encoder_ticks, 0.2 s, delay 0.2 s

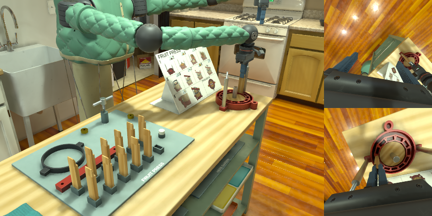R joints 85 4 -89 68 -95 88 65, 875 196 134, 0 0 -100, -1 -100 0, 5. L joints 98 61 -82 91 93 -104 61, 810 492 363, 0 0 -100, 51 -86 0, 110. Torso joints 700. Base. Camera 1396 -1097 615, -57 69 -45, 77 63 0
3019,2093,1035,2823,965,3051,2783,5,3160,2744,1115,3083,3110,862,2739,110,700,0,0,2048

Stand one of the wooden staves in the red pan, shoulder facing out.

3018,2091,1034,2820,966,3051,2782,26,3159,2744,1114,3082,3110,862,2739,110,700,0,0,2048
